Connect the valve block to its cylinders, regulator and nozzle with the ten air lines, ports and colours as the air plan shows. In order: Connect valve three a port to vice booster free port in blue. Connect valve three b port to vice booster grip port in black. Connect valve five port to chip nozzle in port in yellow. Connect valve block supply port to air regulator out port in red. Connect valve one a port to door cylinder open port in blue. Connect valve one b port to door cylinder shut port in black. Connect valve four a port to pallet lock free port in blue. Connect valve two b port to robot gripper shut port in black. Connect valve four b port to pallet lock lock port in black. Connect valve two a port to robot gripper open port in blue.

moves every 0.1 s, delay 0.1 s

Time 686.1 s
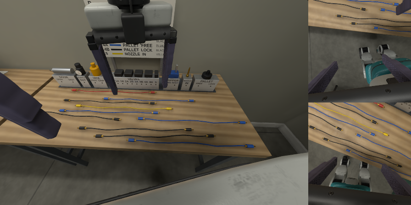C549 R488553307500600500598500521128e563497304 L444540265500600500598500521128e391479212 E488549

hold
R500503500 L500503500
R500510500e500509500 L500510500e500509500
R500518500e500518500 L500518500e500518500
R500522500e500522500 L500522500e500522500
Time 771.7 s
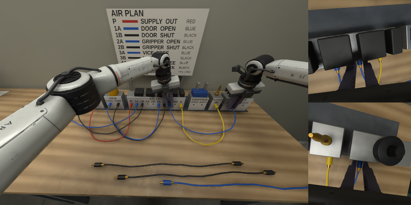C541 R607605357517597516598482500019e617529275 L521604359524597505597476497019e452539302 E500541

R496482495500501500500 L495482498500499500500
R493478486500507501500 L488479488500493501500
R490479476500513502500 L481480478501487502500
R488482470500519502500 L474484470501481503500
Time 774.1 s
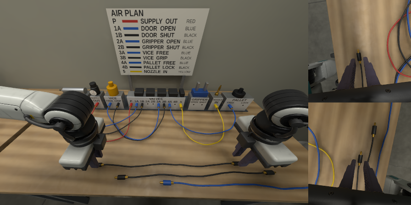C541 R577606289517599500501500400023e630530252 L446606287483598500501500600023e385523279 E500541

hold
R502507500 L499507500500499500500
R503516500 L497516499
R504519500500501500500 L496520499500499500500
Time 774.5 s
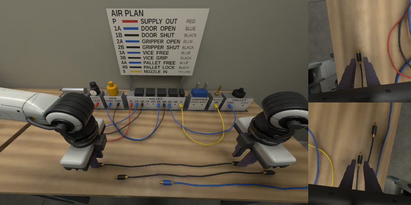C541 R577608288517598500501500400023e630531252 L446608287483598500500500600023e385523279 E500541

R503518500 L496518500
R502514500 L497513500
R501508500500500500477 L499508500500500500477
R501503500 L500504500
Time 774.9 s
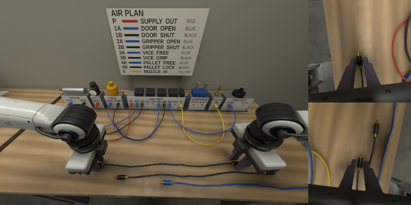C541 R578615289517598500501500400023e631534252 L444615287483598500499500600023e384528280 E500541

hold
hold
L500499500
R498491502 L503490502
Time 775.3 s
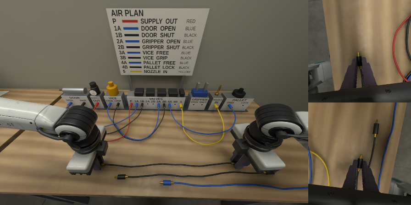C541 R578616289517598500501500400014e631534252 L444616287482598500499500600014e384528280 E500541

R496479506500499500500e497489504 L508479506
R493470516500493500500e495484509 L518471517500507500500
R491467527500486500500e491482515 L528468528501515500500
R491472534500480500500e490484517 L533472535502521500500
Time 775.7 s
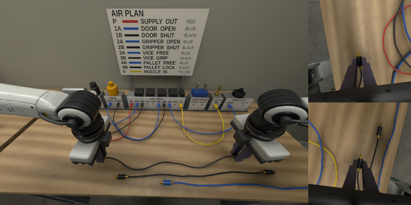C541 R576606294517598501508500400014e630530255 L450606293483598502507499600014e388524282 E500541

R492479537500476500500e489486517 L534478539502525499500
R492484539500474500500 L535484541502527499500
R492487541501474500500 L535487543502527499500
R494491542501474500500 L535490544503527498500e526497512
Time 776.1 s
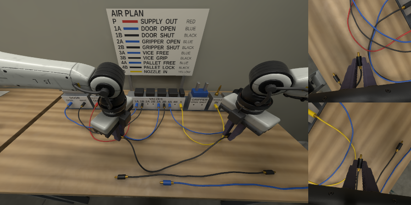C541 R573597308516599506539499408014e624524263 L463597307485598509539498592014e400519290 E500541

R495493541501474500500 L534493544503527498500
R494495540501474501500 L532496543502527498500
R495497539501474500500e489497514 L530498541502527498500
R496500536501474500500 L527501538502527497500
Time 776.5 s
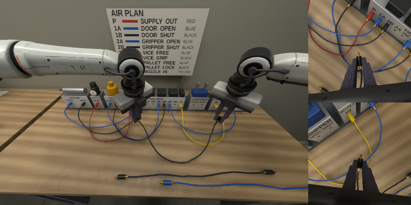C541 R570594326512599512571499430014e619522270 L478594326492598516572495569014e412519295 E500541

R496502533501474500500 L524502535502527497500
R497504529501474500500 L521504532502527497500
R497505527501474500500 L518506529502527497500
R498509524500475500500 L515510525501527497500
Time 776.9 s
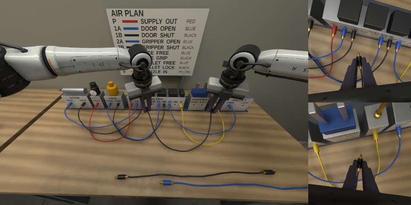C541 R568595341507599516593500463014e615523275 L489594342503598519594491534014e419524299 E500541

R499513522500475500500 L513513523501526498500
R499519520501482500500 L510520521501518499500
R500524518 L507524518501508499500
R500518511 L504518511
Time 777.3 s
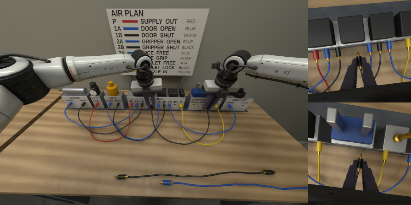C541 R568602352501599517600500497014e612527280 L495602353512598516599488498014e423531301 E500541

R500507504 L501507504
hold
hold
R500499502499499500500e497497502 L500500503
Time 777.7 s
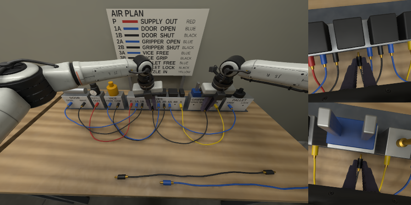C541 R568605354501598517600500497014e611529282 L496605355513598517599487497014e425534302 E500541

R500499505499498500500e495497504 L501499506
R500500507e495498504 L502499508
R500501508 L501500509
R500500511 L500500510
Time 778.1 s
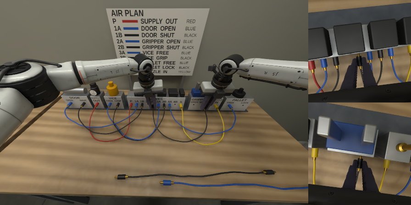C541 R568605356500599516600500499014e609528283 L497605358513598517599487497014e427534302 E500541

R501500513 L501500512501500500500
R501500514 L501500514
R501500515 L501500514
L501500514
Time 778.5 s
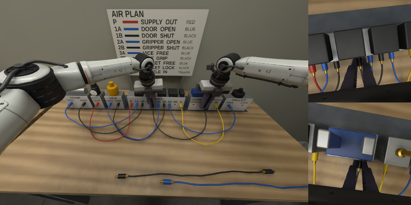C540 R568605359500599515600500499014e607529286 L497605361512598515599488497014e430535303 E500541

L501500509
R500501504 L501500504
R500501499 L500500498
R500500498 L500499497
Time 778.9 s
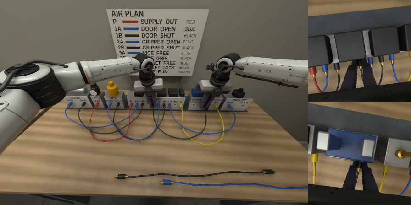C541 R568605359501599516600499499014e606529286 L497605361512598517599488497014e430535303 E500541

hold
hold
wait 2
R500500498500500500510 L500499498500500500510
R500500498500500500505 L500499497500500500505
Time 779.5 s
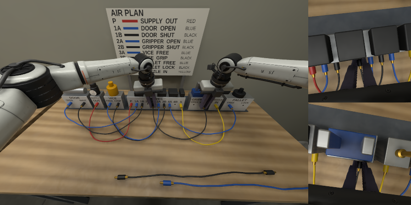C541 R568605358500599517600500499014e608528284 L497605360513598518599487497014e429535302 E500541

hold
L500499499
R500500498
hold
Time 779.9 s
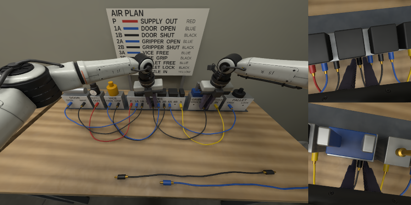C541 R568605358500599517600500499019e608529284 L497605360513598518599487497019e428535302 E500541

R500495500 L499495499
R500486498 L498486498
R502479490500504500500 L496479490500496500500
R505477477500511500500 L494478476499489501500
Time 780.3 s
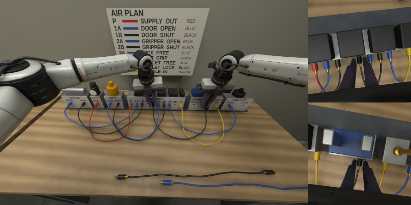C541 R568601357500599517600500498019e608528283 L496601359513598518599487498019e428533302 E500541

R508479468500517500500 L492480466499482502500
R511485464500522500500 L490485462499477502500e486478493
R515490461499525500500 L488490459499475502500
R517493457499526500500 L487493454499474502500
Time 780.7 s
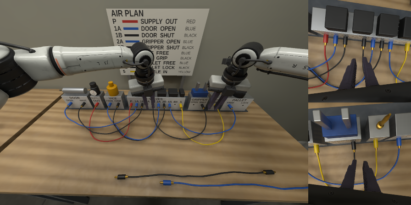C541 R572593343505598517596500471019e615524275 L492593344505598520596489526019e421525300 E500541

R519495454499526500500 L487495450498473502503
R521497452499526500500e521503467 L485497448498473502500
R522500450499526500503e520506465 L485500447498474502500
R522502450499526500500e520511463 L484502447497474502500
